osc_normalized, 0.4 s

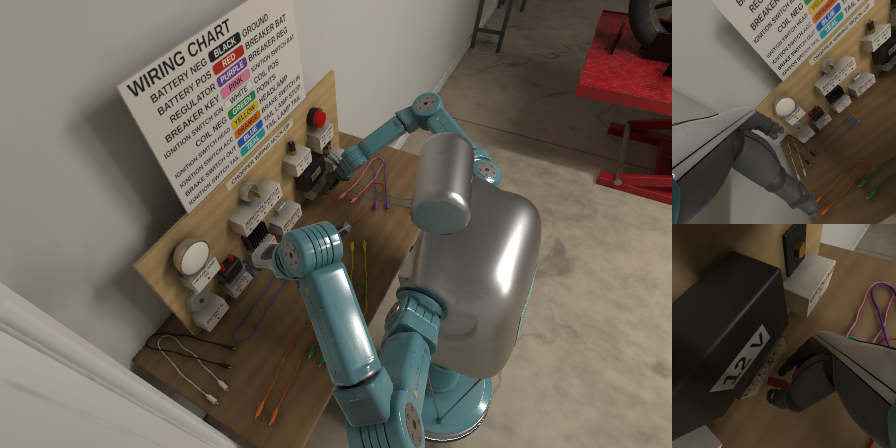R 610 -217 866, 42 61 -67, 21 -78 -59, 13, tips 15 27 124, 15 66 126, 6 43 74. L 329 341 1283, 0 0 -100, -100 0 0, 96, tips 15 12 123, 21 -106 124, 4 -106 125. Base. Camera 13 601 1927, 35 -52 -78, -87 -49 -6

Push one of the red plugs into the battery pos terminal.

[0.010, 0.002, -0.011, 0.000, 0.000, 0.000, 0.90, 0.001, 0.031, 0.000, 0.001, -0.047, 0.000, 0.000, 0.000, 0.000, 0.000, 0.000, 0.000, 0.000, 0.000, 0.000, -1.00, 0.000, 0.000, 0.000, 0.000, 0.000, 0.000, 0.000, 0.000, 0.000, 0.000, 0.000, 0.000]
